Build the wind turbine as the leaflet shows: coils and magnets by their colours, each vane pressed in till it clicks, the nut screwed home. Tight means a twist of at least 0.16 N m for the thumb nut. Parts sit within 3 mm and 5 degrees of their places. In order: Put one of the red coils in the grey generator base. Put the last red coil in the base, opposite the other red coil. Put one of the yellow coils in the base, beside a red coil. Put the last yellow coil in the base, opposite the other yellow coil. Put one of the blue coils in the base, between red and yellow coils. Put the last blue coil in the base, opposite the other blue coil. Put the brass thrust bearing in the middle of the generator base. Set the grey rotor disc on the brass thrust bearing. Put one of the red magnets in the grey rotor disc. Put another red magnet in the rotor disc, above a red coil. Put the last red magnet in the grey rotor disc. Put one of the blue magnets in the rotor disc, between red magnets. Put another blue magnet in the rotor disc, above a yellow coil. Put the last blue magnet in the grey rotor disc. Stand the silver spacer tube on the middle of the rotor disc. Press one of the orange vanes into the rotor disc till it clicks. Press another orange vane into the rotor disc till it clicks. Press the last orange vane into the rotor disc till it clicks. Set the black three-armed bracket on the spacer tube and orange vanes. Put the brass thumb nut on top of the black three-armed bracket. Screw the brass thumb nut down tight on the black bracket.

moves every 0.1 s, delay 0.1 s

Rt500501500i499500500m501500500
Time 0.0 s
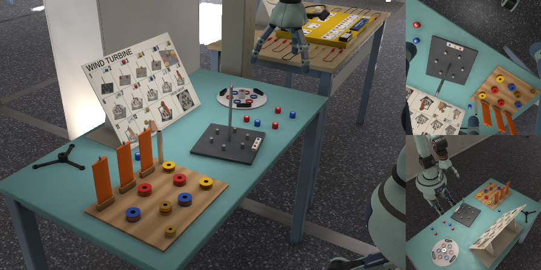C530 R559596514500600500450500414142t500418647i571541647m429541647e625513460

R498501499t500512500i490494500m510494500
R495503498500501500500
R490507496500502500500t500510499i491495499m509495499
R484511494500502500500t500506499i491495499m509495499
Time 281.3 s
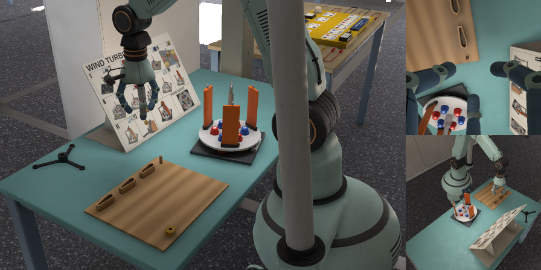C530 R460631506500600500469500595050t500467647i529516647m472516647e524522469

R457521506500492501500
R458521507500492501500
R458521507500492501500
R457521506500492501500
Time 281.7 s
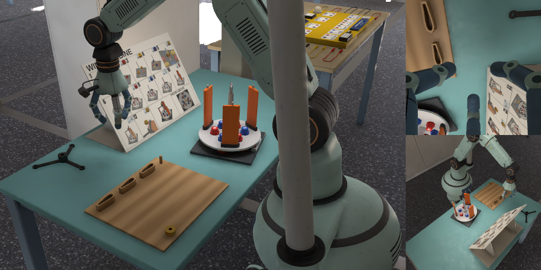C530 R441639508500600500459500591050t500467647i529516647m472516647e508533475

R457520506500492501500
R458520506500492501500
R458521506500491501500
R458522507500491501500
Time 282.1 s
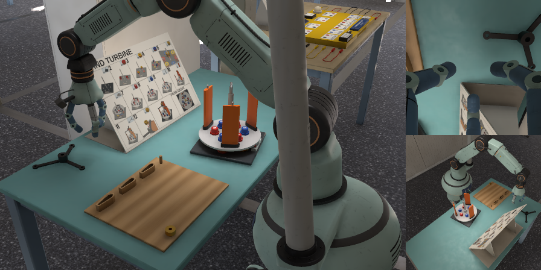C530 R422647510500600500448501585050t500467647i529516647m472516647e494548479

R460524510501494501500
R463525511501497501500
R470523511
R477520511
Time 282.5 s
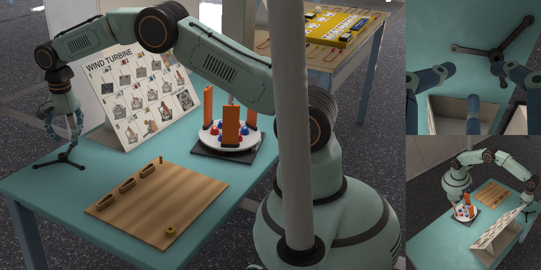C530 R405657514501600500440500580050t500467647i529516647m472516647e481569482

R485514508
R491509505
hold
hold
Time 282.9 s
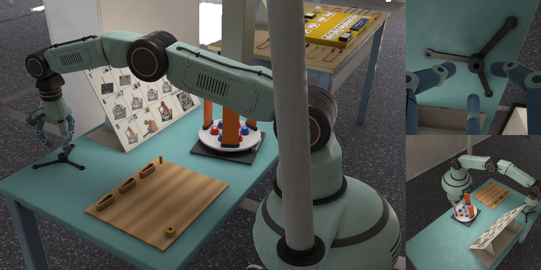C530 R398663518500600500440500580050t500467647i529516647m472516647e477585484

R500500500
hold
hold
R500502500
R499504500
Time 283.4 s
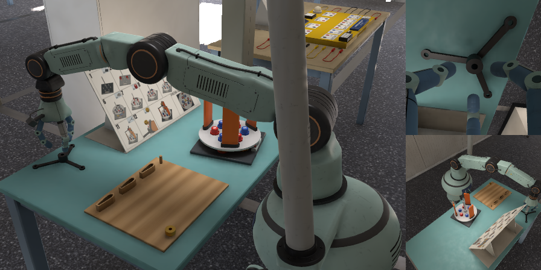C530 R398664518500600500440500580050t500467647i529516647m472516647e476585484

R499507499
R499511499
R499515499
R499516500
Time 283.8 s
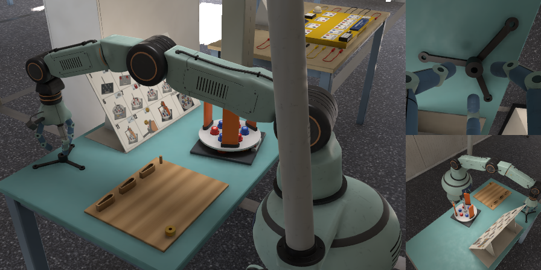C530 R397667517500600500440500580050t500467647i529516647m472516647e476587484

R499515500
R500513500
R500509500
R500505500
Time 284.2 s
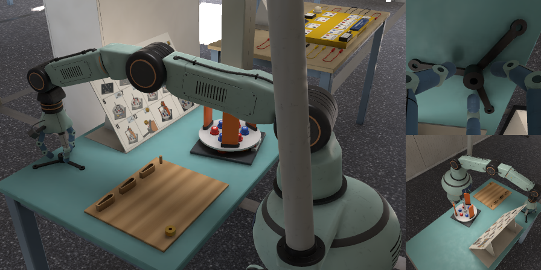C530 R397673517500600500440500580050t500467647i529516647m472516647e475591484

hold
hold
hold
Rt500505500i495498500m505497500
hold
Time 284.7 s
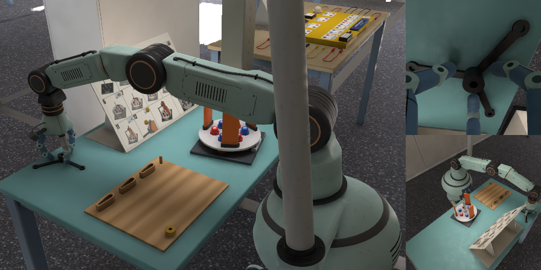C530 R397674517500600500440500580050t500467647i528516647m472516647e475592484

Rt500505500i495497500m505497500
Rt500505500i495497500m505497500
Rt500505500i495497500m505497500
Rt500505500i495497500m505497500
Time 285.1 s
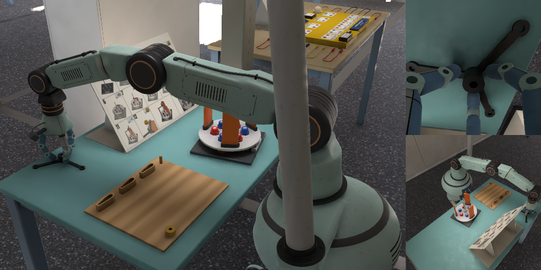C530 R397674517500600500440500580035t500474647i522513647m478513647e475592484

Rt500505500i495497500m505497500
Rt500505500i495497500m505497500
Rt500505500i495497500m505497500
Rt500502499i496498498m504498498
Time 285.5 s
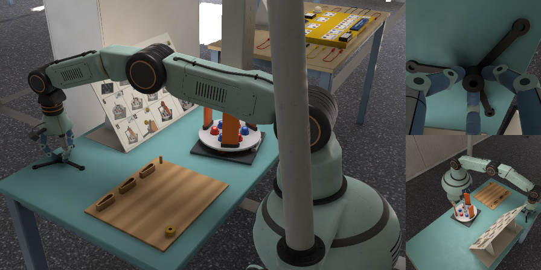C530 R397674517500600500440500580025t500480647i518510648m483510648e475592484

Rt500507496i490494494m510494494
Rt500512494i484491491m516491491
Rt500513493i483490490m517490490
Rt500513494i484491491m517491491
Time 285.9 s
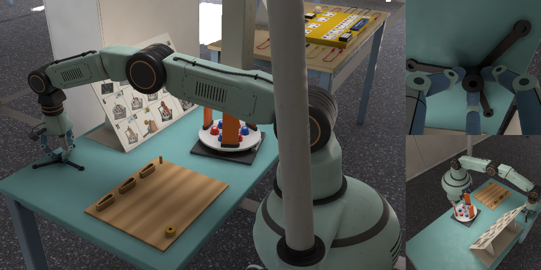C530 R397674517500600500440500580022t500481646i516509646m484509647e475592484

hold
Rt500512495
hold
R500498500
R500496500
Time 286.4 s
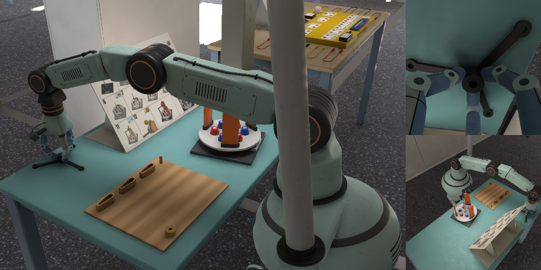C530 R397674517500600500440500580022t500481646i516509646m484509647e475592484

R500490500
R501484500
R502477499
R503470498
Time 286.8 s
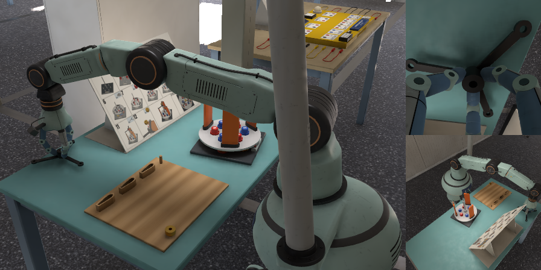C530 R397669517500600500440500580022t500481646i516509646m484509647e476589484

R508468495
R518469491499502499500
R526472487499504499500
R529475485500505500500
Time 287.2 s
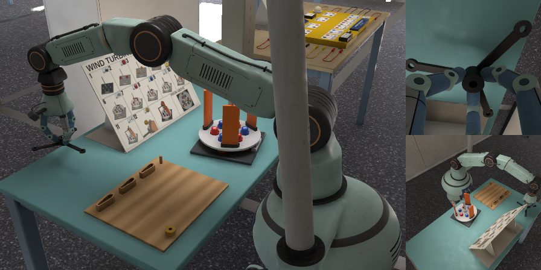C530 R403656514500600500442500581022t500481646i516509646m484509647e479574483

R530478484500505500500
R531478484500505499500
R531478485500504499500
R531479485499504499500
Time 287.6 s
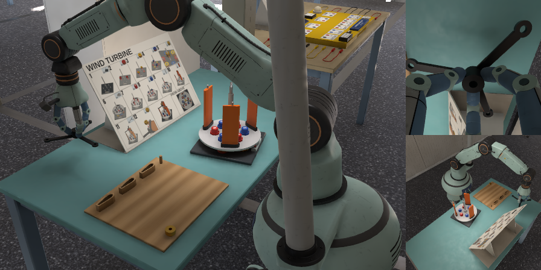C530 R416646507499600500448499585022t500481646i516509646m484509647e490552478

R531479485499505499500
R531478485500505499500
R532478487500505499500
R533478490499505499500
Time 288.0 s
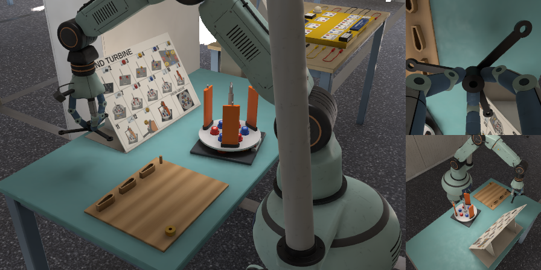C530 R430637501500600500454499589022t500481646i516509646m484509647e502538473

R534480495499506499500
R536482499500508499500
R538484504500510500500
R537486508500511500500
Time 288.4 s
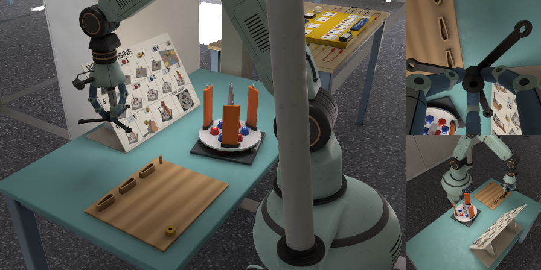C530 R446628499500600500464500593022t500481646i516509646m484509647e515527469

R537488512500511499500
R536489513500511499500
R537488514500511499500
R537488513500511499500
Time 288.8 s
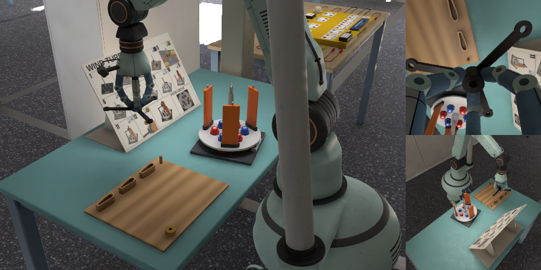C530 R462623504499600500480500598022t500481646i516509646m484509647e528520466

R537488513500511499500
R537488514500511499500
R536488514500511499500
R536489514500511499500
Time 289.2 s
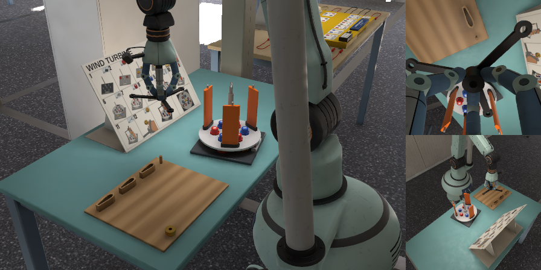C530 R479618510500600500497500600022t500481646i516509646m484509646e538516462

R537490514500511499500
R536490515500512499500
R536492518500512500500
R535494520500509500500
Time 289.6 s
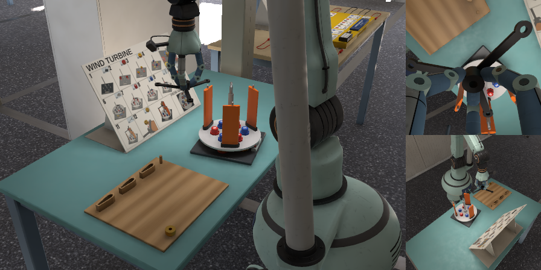C530 R495613517499600500514501599022t500481646i516509646m484509646e545514457

R534497522500507499500
R534499524501506499500
R533500525501506499500
R532501525500506499500
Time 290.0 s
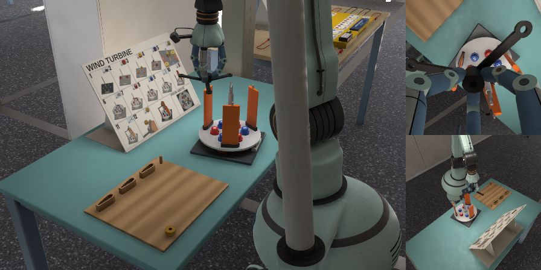C530 R510612527499600500525501597022t500481646i516509646m484509646e547514456

R530502525500506499500
R527502524501506499500
R523503520501504499500
R517507514500503499500
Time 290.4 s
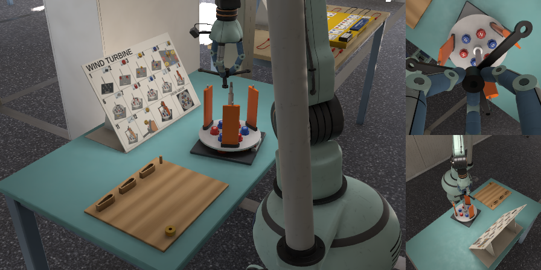C530 R522613537499600500534501594022t500481646i516509646m484509646e545514460

R511508509
R506507505
R502505502
hold
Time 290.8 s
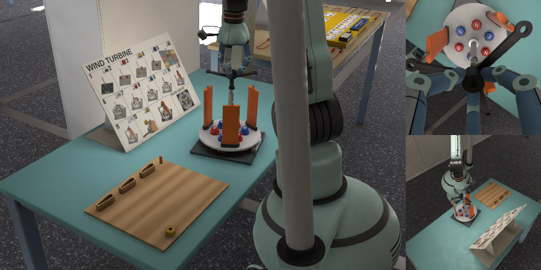C530 R527616540500600499536501593022t500481646i516509646m484509646e544515465

R500500500501500500500
Ri485490492m518492491
hold
R500501500
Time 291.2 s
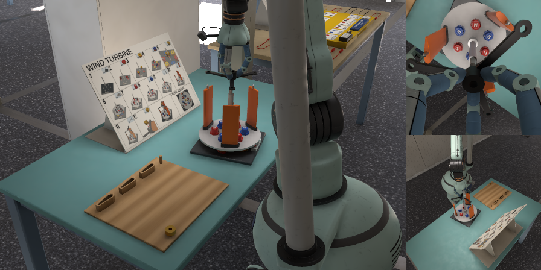C530 R527616541500600500536500593021t500481646i517509646m484509646e544515465

R500502500500499500500
R500503499500498499500i483491491m516491491
R499503499500497499500
R499504499
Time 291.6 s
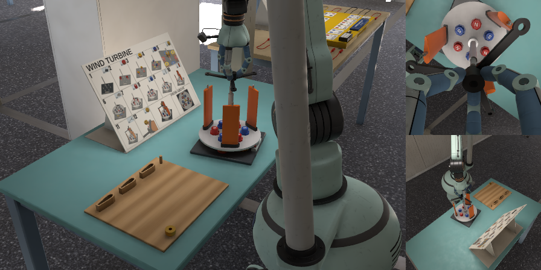C530 R527617540501600500534500594021t500481646i517509647m485510646e544515465

R500505500500498500500
R500505500
R500505500
R500505500
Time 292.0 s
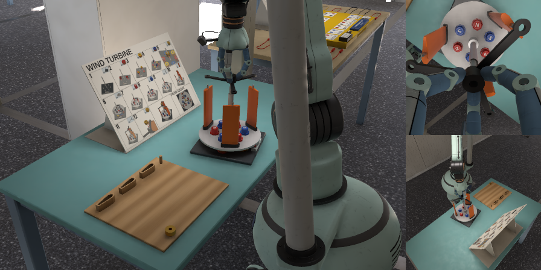C530 R526619540501600500531500595021t500481646i517509647m485509646e544516466

R500505500
R500505500
R500505500
R500504500
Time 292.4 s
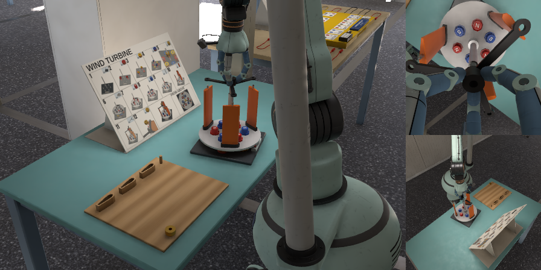C530 R526622540501600500531500595021t500481646i517509647m485509646e544516467

R500504500
R500505500
R500505500
R500504500
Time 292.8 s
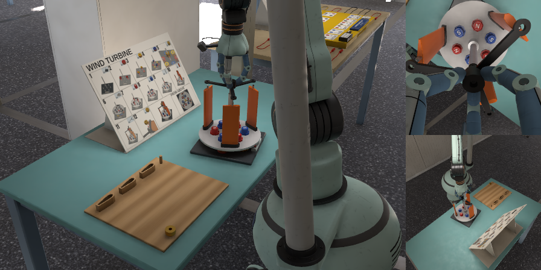C530 R526624540501600500531500595021t500481646i517509647m485509646e543516468

R500503500
R500502500
hold
Ri483492491m516490491
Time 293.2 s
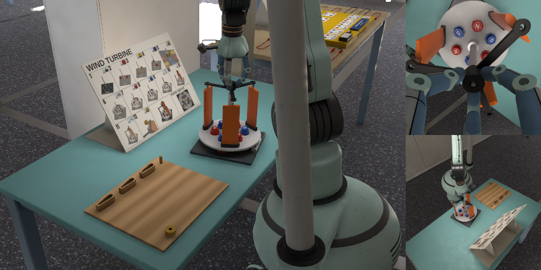C530 R526625540501600500531500595021t500481646i517509647m485509646e543516468

hold
hold
hold
R500500500501501500500
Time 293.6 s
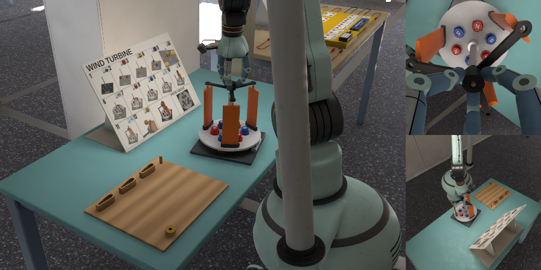C530 R526625540501600500531500595021t500481646i516509646m484509646e543516468

R500500500501502500500
R501501499500502501500
R501502500500502501500
R500502500
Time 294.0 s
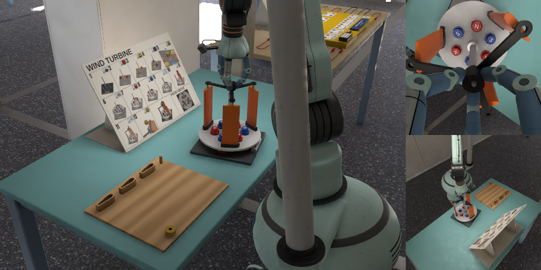C530 R527625540500600501534499594021t500481646i516509646m484509646e543516468

R500503499
R500503499
R500503500
R500504500
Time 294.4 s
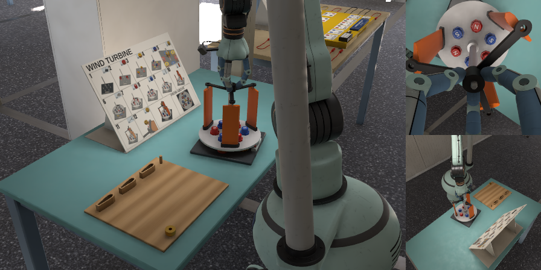C530 R527626540500600501534499594021t500481646i516509646m484509646e543516468

R500504499
R500503499
R500503500
R500504500
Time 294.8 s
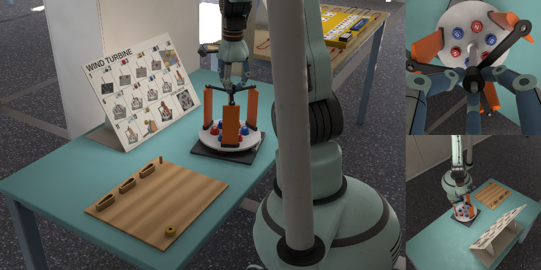C530 R526628540500600501534499594021t500481646i516509646m484509646e543517469

R500503500
R500502500
R500500500
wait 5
R500500500500498500500
R500500500500497500500
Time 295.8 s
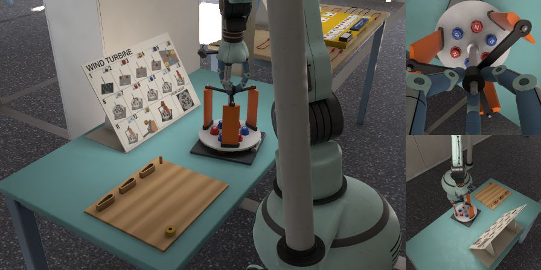C530 R526629540500600501534499594021t500481646i516509646m484509646e543517470

R500500500500496500500
R500500500500494500500
R500500500500494500500
R500500500500494500500
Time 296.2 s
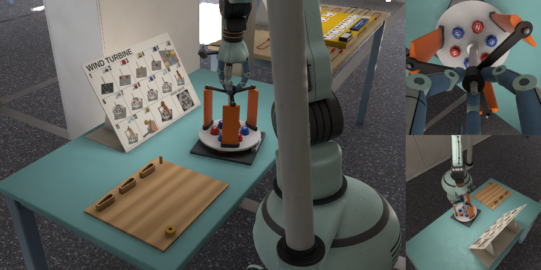C530 R526628540500600501528499596021t500481646i516510646m484509646e543517470

R500500500500494500500i484490491m517492491
R500500500500494500500
R500500500500495500500
R500500500500496500500
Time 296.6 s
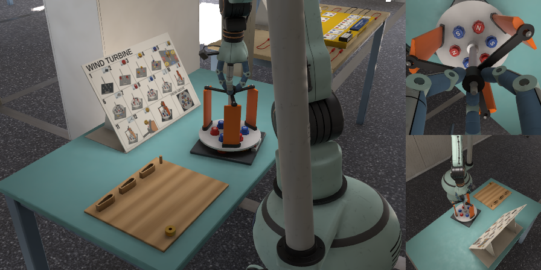C530 R526628540500600501519499598021t500481646i516510646m484508646e543517470

hold
R500500500500499500500
hold
hold
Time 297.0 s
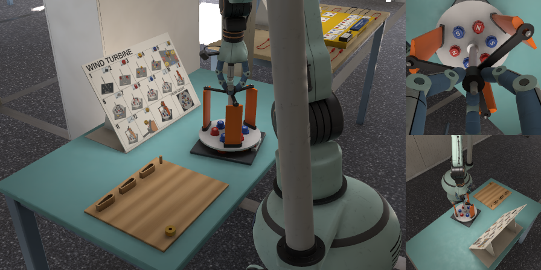C530 R526628540500600501515499599021t500481646i516510646m484509646e543517470

Rt500508497i488491493m514495493
Rt500489504i503501502m498504502
Rt500469507i524513505m477515505
Rt500445502i546527503m454527503
R500502499t500451500i543525500m456524500
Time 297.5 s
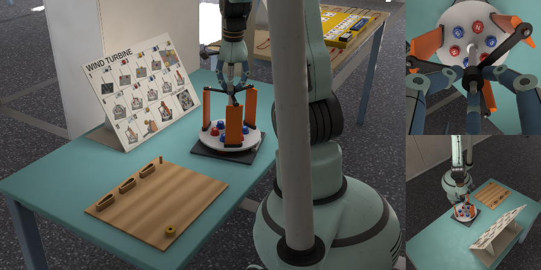C530 R526628540500600501515499599036t500474649i522513649m478513649e543517470

Rt500469495i532519494m467518494
Rt500485496i516509495
Rt500492498
Rt500495499
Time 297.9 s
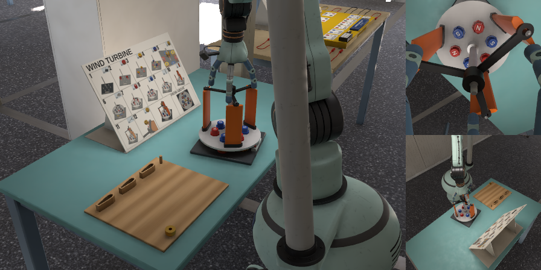C530 R526628540500600501515499599140t500422648i568539648m432539648e543517470

R500499500t500505500i496498500m505498500
R500496500t500512499i490494499m510494500
R500491500t500511499i491495499m510494500
R500483500t500509499i492495499m509495499
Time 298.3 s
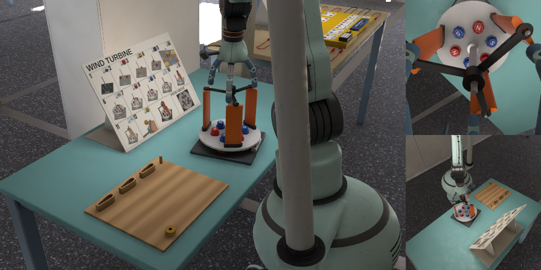C530 R526628540500600501515499599134t500425648i565537647m436537647e543517469

R500477499t500506500i490494500m509495500
R496475493500497500500t500505500i489494500m510494500
R490478486500493500500t500506500i489494500m510494500
R483488476500489500500t500507500i490494500m510494500
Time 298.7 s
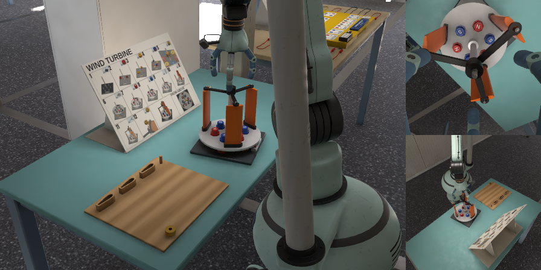C530 R526619539500600501514499599108t500435647i552530647m448530647e544515464

R478499467499485500500t500508500i490494500m510494500
R476504463499482500500t500508500i490494500m510494500
R476505462499482500500t500509500i490494500m510494500
R476505463499483500500t500509500i490494500m510494500
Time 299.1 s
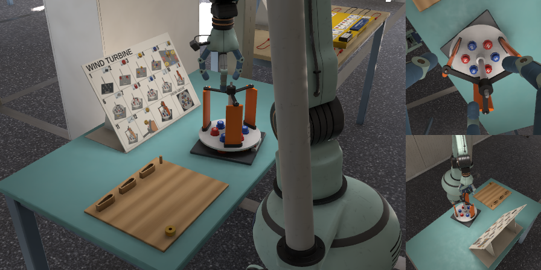C530 R517616526500600501492499600083t500444647i540523647m460523647e547513454

R476504464499483500500t500508500i490494500m510495500
R476504463499482500500t500511500i496497500m505497500
R476505462499482501500t500512500i496498500m504498500
R477507462499483501500t500512500i498499500
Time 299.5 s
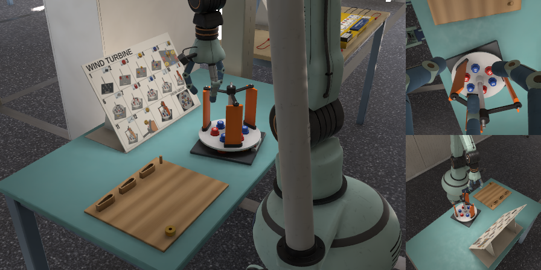C530 R507618510501600501466499594058t500456647i529517647m471517647e552513449

R478509462499483500500t500503499i494497499m506496499
R481511463499482500500t500504500i499500500m501500500
R485513464499482501500
R489516465499482501500t500503500m498501500
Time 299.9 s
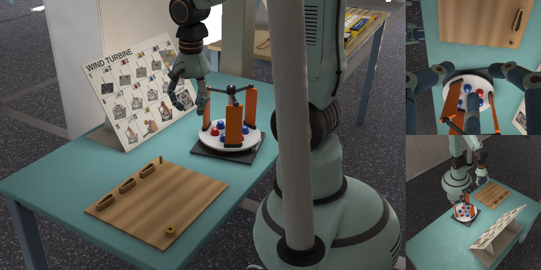C530 R497622493501600501443500582046t500466647i526515646m475515646e556512449

R491517465499482501500
R491519465499482500500i501500500
R492520465499483500500
R493521465499483500500
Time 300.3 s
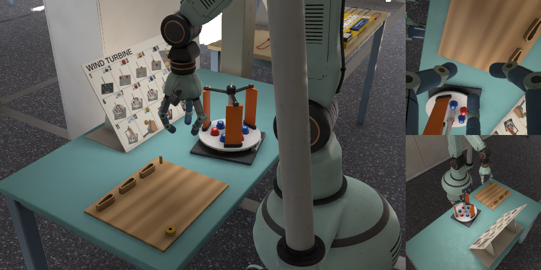C530 R493629478500600501423500564047t500468647i527516647m473516646e556512452

R493521465498482501500
R493521465498482501500
R493521464499483500500
R493521464499483500500
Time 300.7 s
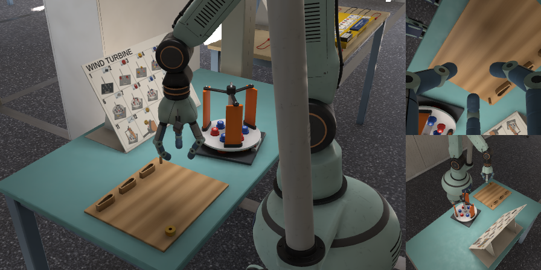C530 R490638463500600500409500541047t500469647i527516647m473516646e550513455

R492521465499482501500
R493520468499482501500
R495520471499483500500
R496523473499489500500
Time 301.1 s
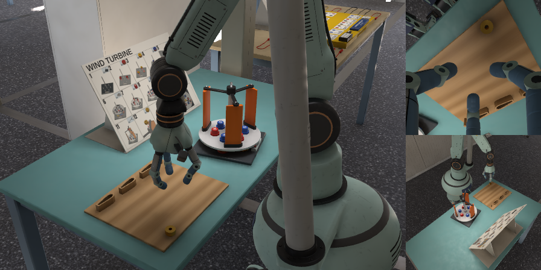C530 R487647448500600501401500515047t500469647i527516647m473516646e539515455

R496527476499494500500
R498528481
R499525487
R500518492
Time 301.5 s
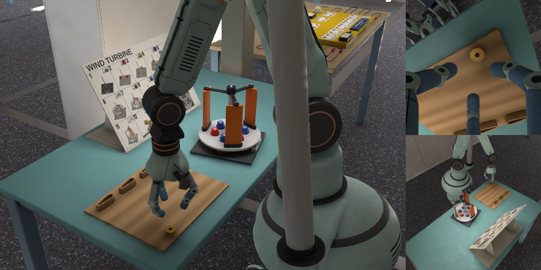C530 R486658437501600500400501504047t500469647i527516647m473516646e525519452

R500511496
R500505498
hold
hold
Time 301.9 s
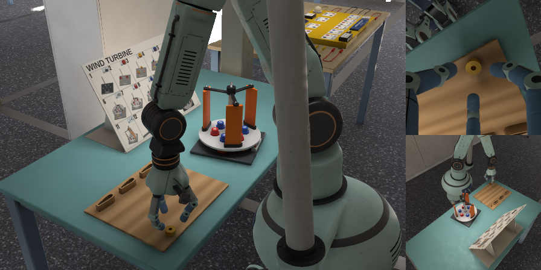C530 R485664435500600500400500504047t500469647i527516647m473516646e519522450

R500501500
R500504500
R500507500
R501510500
R501512501
